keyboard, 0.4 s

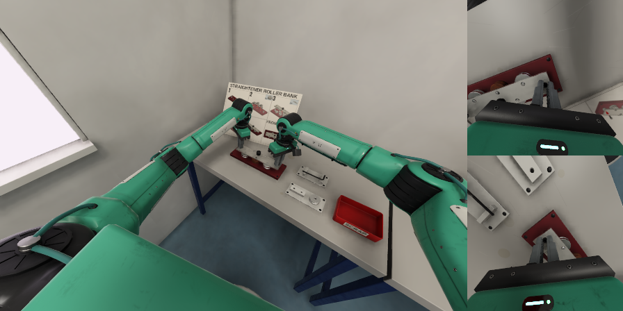R 207 520 507, 0 100 0, -91 0 -41, 9. L 35 521 636, -1 100 1, -37 -1 93, 8. Base. Camera 577, 0 68 73, 100 0 0

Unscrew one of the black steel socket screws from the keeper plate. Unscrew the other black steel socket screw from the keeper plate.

R> a1 e9 z15 L> d2 r1 e9 z15
